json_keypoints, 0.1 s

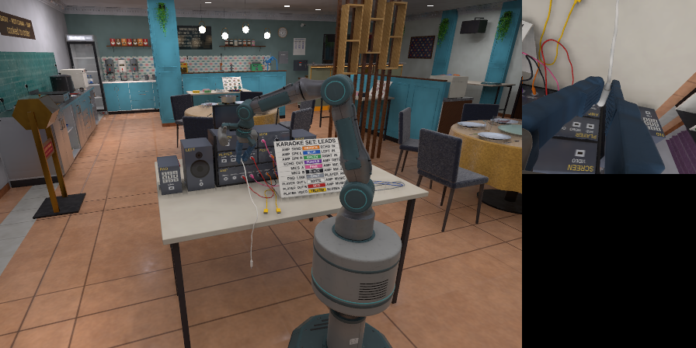R 364 424 1053, 27 12 -96, -15 99 8, 9. Base. Camera -1010 593 1511, 92 -18 -36, -19 -98 -1
{"arm": {"points": [331.8, 410.0, 1167.4, 366.3, 410.0, 1051.5, 362.0, 438.9, 1054.0]}, "base": [0.0, 0.0, 0.000]}

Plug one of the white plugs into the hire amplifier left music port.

{"arm": {"points": [355.1, 409.7, 1142.7, 389.9, 410.6, 1027.1, 386.2, 435.0, 1028.9]}, "base": [0.0, -0.1, 0.000]}
